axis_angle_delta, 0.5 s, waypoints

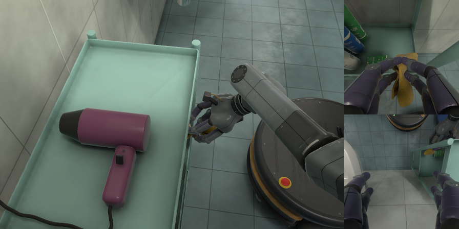R 680 -91 943, 0 0 -100, 0 100 0, 151, tips 22 -87 176, 22 87 176, -22 87 176, -22 -87 176. L 557 172 576, 66 -3 -75, -4 -100 0, 0, tips 22 7 176, 22 -7 177, -22 -15 177, -22 13 177. Camera 538 698 1356, 9 -58 -81, -99 -15 -1

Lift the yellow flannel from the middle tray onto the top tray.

right position: 0.0 0.0 0.1; rotation: -0.47 -0.85 0.22 0.1
left position: -9.3 0.5 4.3; rotation: -0.01 0.89 0.46 12.1; thumb: 0.0 -1.0 -0.4; index: 0.0 1.7 -0.8; middle: 0.0 1.6 -0.6; ring: 0.0 -1.7 -0.6
